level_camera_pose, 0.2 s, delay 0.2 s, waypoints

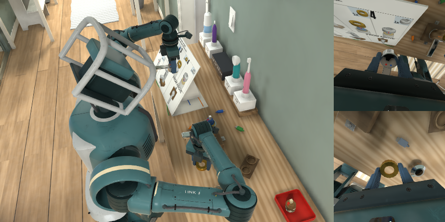R 53 994 665, 0 100 0, 89 0 -46, 48. L -44 798 1052, -1 100 0, 22 0 -98, 44. Base. Camera 1062, -6 71 70, 100 9 0
R513749416500600500589500454048 L489700513499600500522500402044 B500500500

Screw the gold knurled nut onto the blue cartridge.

R513736419500600500589500454038 L489700513500600500521500402034
